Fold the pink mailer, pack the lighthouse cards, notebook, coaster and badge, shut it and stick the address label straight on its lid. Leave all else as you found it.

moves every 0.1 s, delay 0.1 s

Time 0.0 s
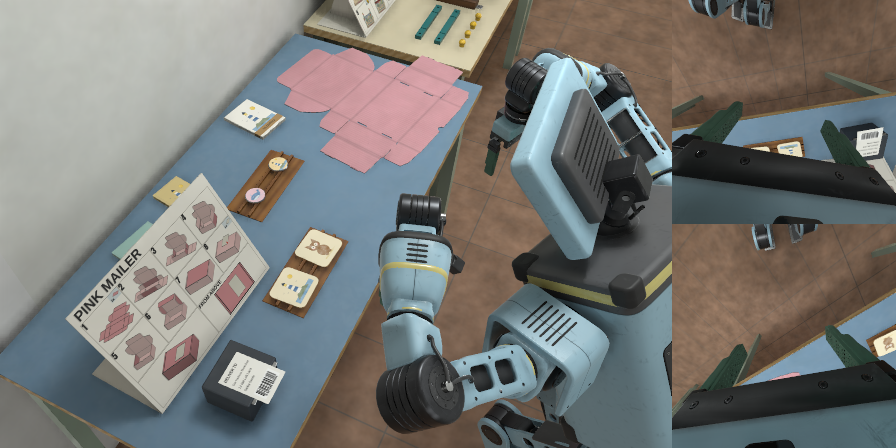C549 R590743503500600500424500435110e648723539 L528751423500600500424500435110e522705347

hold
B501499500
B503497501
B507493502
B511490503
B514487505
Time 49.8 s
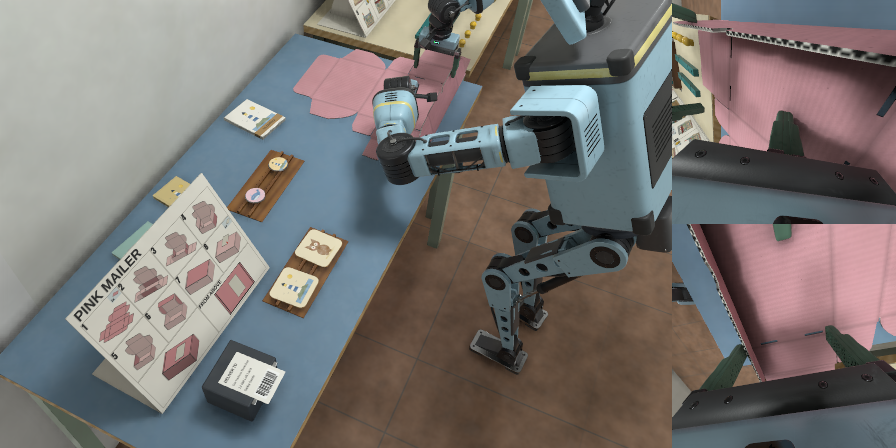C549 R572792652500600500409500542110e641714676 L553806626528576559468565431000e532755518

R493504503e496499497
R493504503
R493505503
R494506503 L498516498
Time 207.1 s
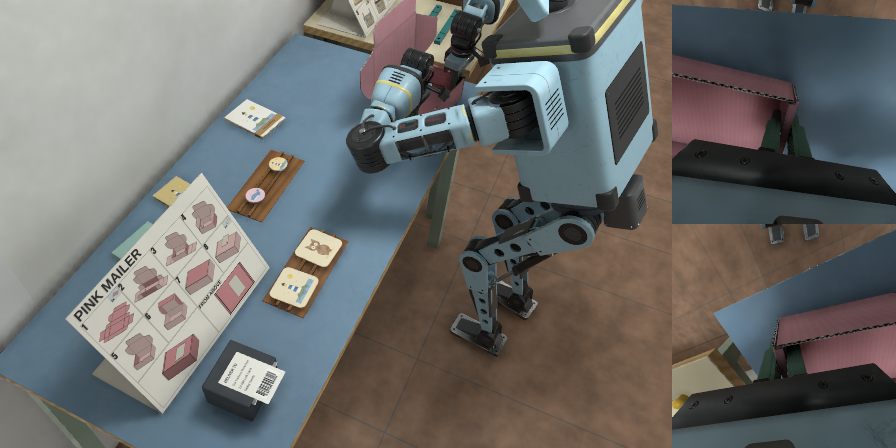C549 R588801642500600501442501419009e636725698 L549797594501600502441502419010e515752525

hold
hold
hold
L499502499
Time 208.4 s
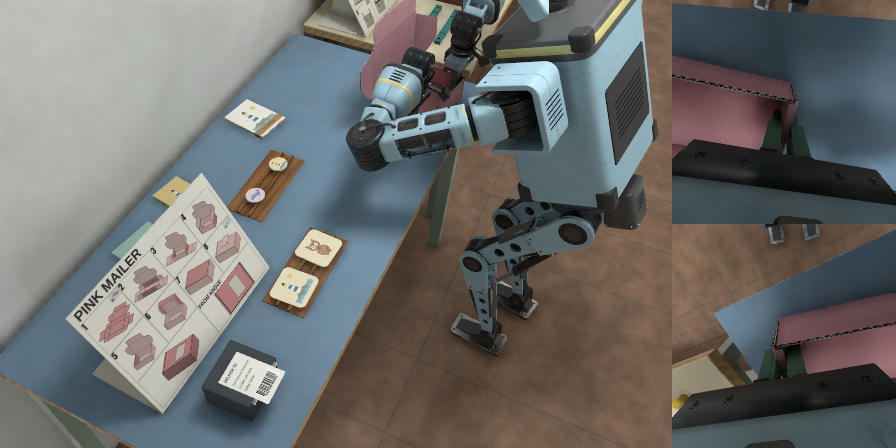C549 R588801642500600501442501419009e636725698 L549797594500600500441500419009e515752526

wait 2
L500502501
L500505501
L500507501
L500510501
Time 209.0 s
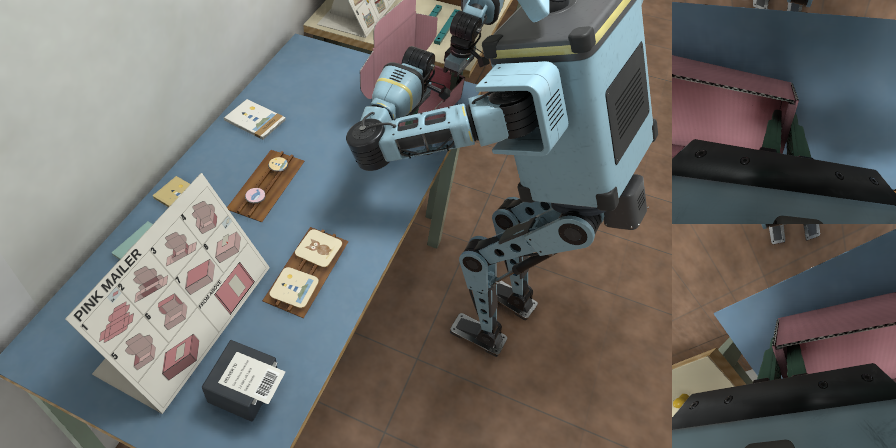C549 R588801642500600501442501419009e635725698 L549797594499600499441499419009e515752526

L500513501
L500515501500501500500
L500516501
L501515501
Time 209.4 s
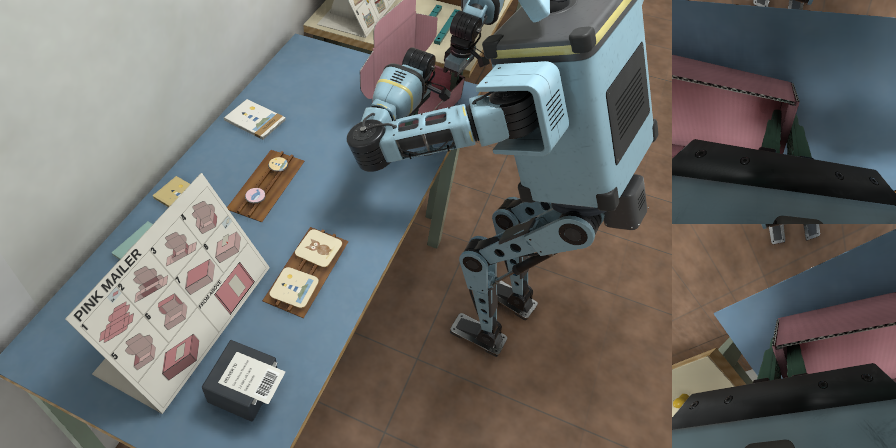C549 R588801642500600501442501419009e635725698 L549798594499600500441499419010e515752526

L501514500
L501515500
L501516500
L501515500
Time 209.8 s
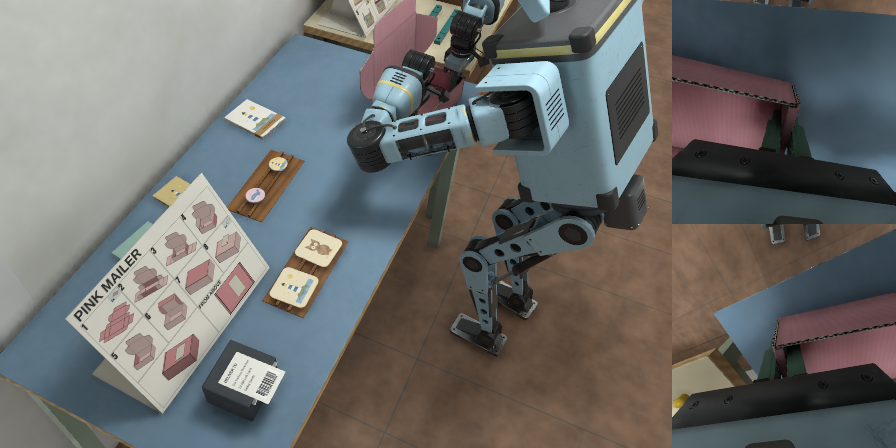C549 R588801642500600501442501419009e635725698 L548800595499600500441499419009e515753526

L501514500
hold
hold
R501503501 L501511500
R501501501501500499519
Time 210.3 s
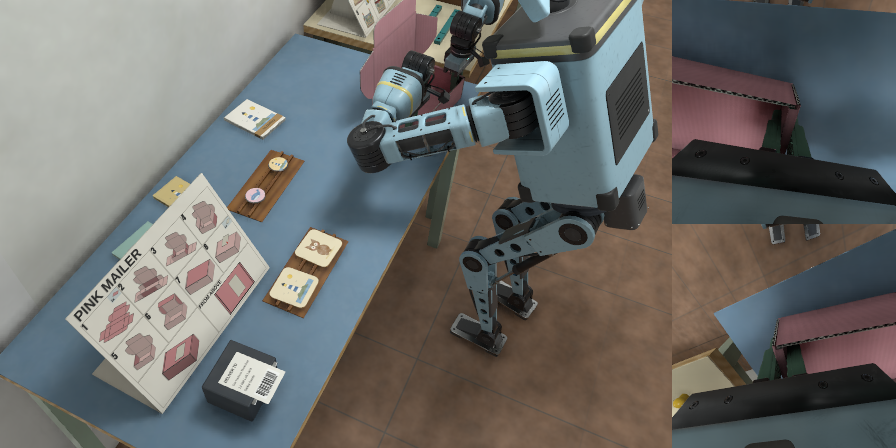C549 R588801642500600501442501419009e635725698 L548800595499600500441499420009e515753526

R500499501 L501509500
R500495501
R499484501
R500473501
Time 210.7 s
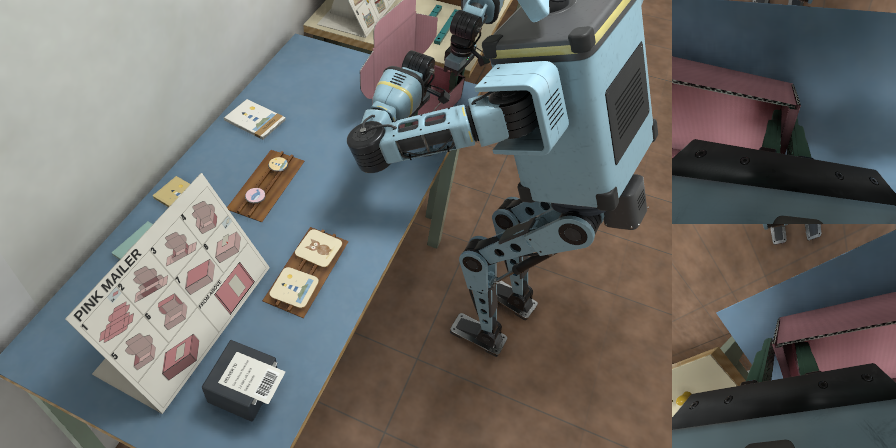C549 R588799642501600502441502419028e635724698 L548800595499600500441499420009e515753526

R499469501498500502500
R499472501495501505494e517485506
R500475505492503507500
R500476510490504509493
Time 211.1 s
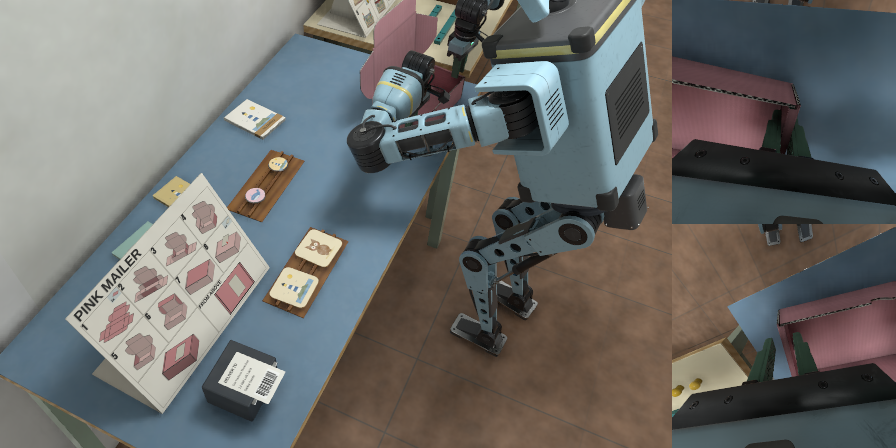C549 R588786642496600498441496420022e639718700 L548800595499600500441499420009e515753526

R501479514489504510500
R501482514489503510495
R500485515489503510500
R499487516489504509496
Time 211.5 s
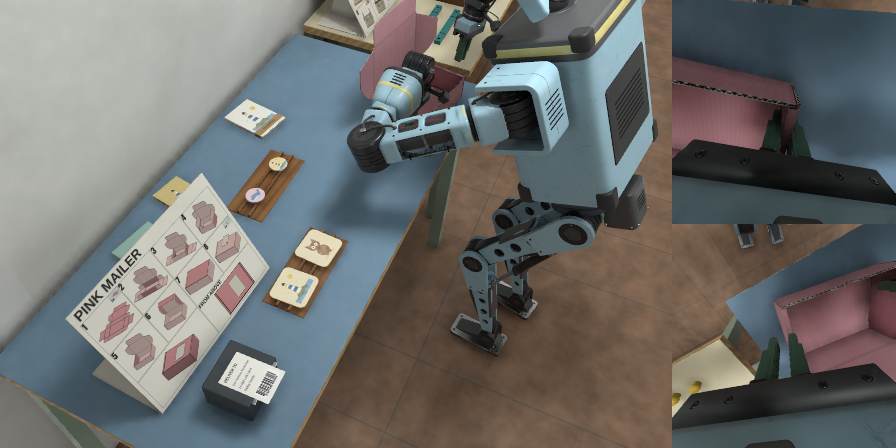C549 R588777648480597483439474425014e658717704 L548800595499600500441499420009e515753526

R499488518488504509500
R498488520488503510497
R497489521489504510500
R494491520489504510495
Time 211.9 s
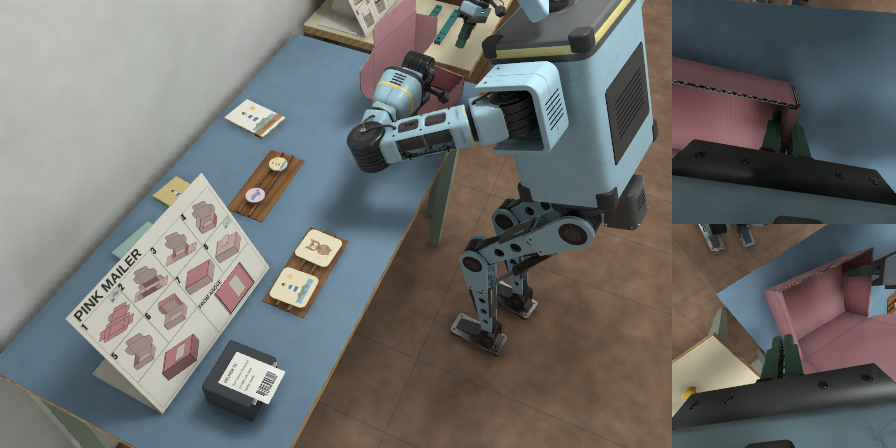C549 R588771656465588468440453435004e676720704 L548800595499600500441499420009e515753526

R491492519489504510500
R488493518489504510500
R483494519489504510500
R478496520489504510500e501503499
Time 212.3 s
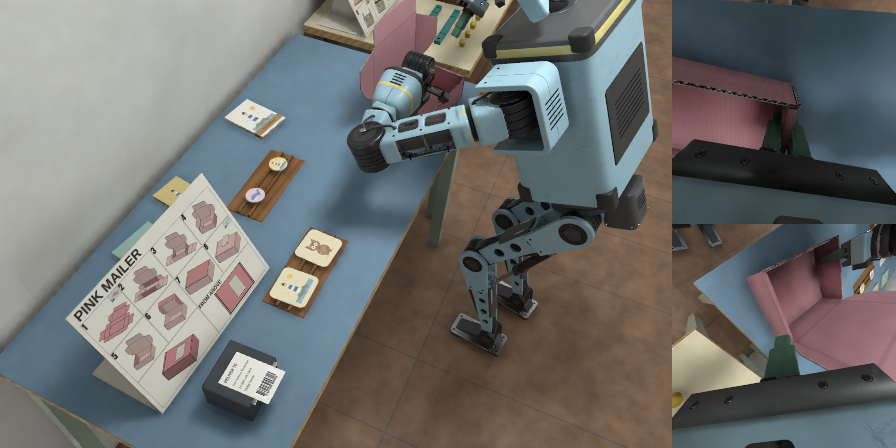C549 R584768664451576458445435447000e687723702 L548800595499600500441499420009e515753526

R475497519489504510500
R474498517490503509500
R473502508493502507500
R474503500496502504500
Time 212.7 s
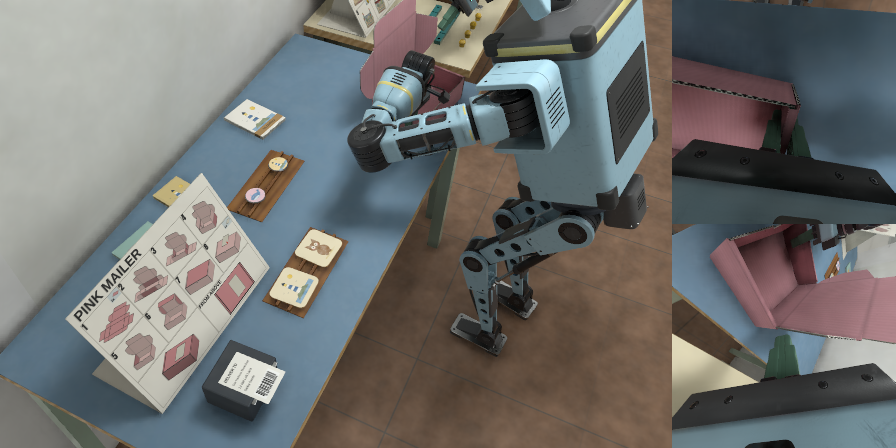C549 R574766671439561450453421461000e685725703 L548800595499600500441499420009e515753526

R484503497
R494502499
hold
hold
hold
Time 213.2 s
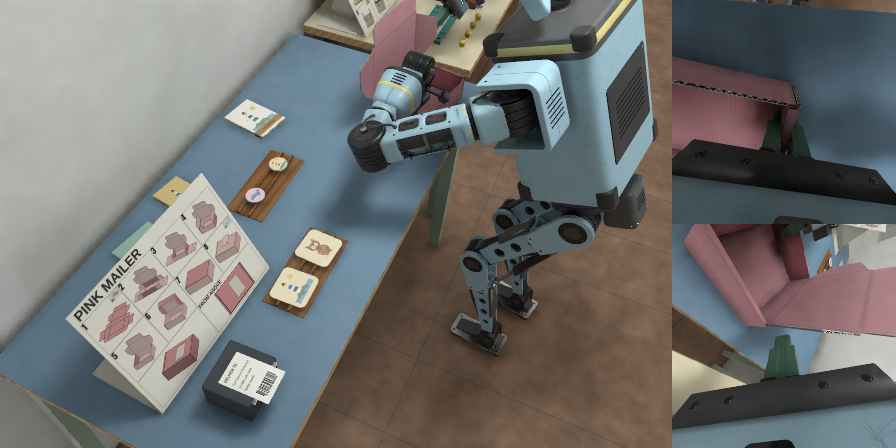C549 R568767670437559449455419463000e680727703 L548800595499600500441499420009e515753526

hold
R499500501
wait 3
R500500493
R501500485500501500500
R503500483499503501500
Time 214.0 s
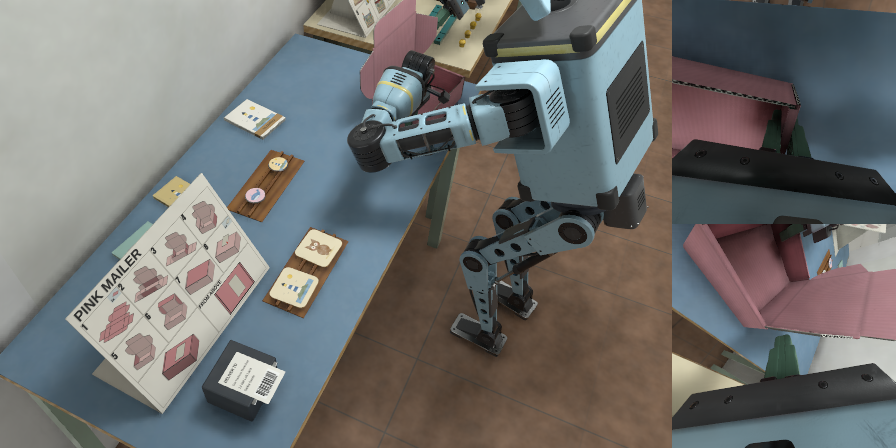C549 R569767668437559449454419463000e680727703 L548800595499600500441499420009e515753526

R504501483499504500500
R502500483500505500500
R498499484500505500500
R494499485500505500500e493493502 L501508500
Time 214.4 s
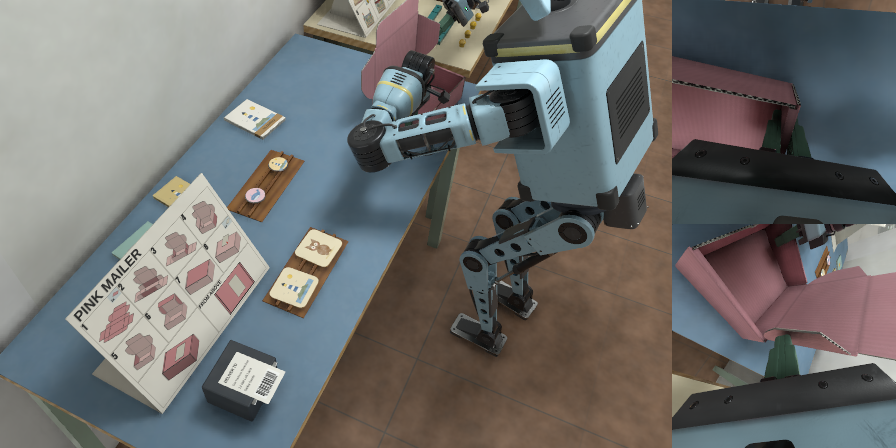C549 R570767661433558454453419466000e681726703 L548800595499600500440499420009e515753526

R491499485500506500500
R488499486500506500500
R486499486500505500500
R485501488499505500500
